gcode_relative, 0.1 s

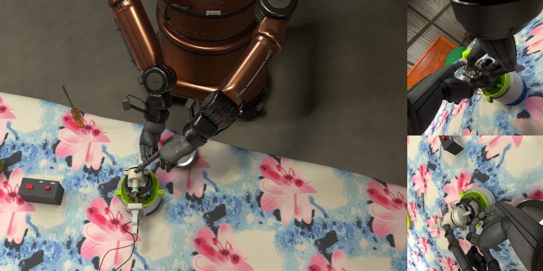R 745 19 171, 94 30 -15, -4 -33 -94, 0, tips 14 33 91, 16 46 92, 6 38 52, -8 36 47. L 731 60 159, 22 -17 -96, -71 64 -28, 5, tips 19 -60 89, 23 -121 81, 4 -34 54, -8 -32 49. Camera 1172 264 1273, -44 -11 -89, -25 97 1

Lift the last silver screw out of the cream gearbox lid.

T2 G91 G1 X0.0 Y0.0 Z0.0 A0.0 B0.0 C0.0 S1.7
